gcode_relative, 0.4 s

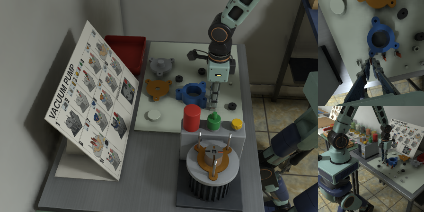R 373 -138 53, 0 0 -100, -19 -98 0, 10. Base. Camera 602 641 873, -4 -68 -73, -100 9 -2

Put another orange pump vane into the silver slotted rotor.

G91 G1 X-0.1 Y0.5 Z-0.1 A0.0 B0.0 C0.0 S0.1
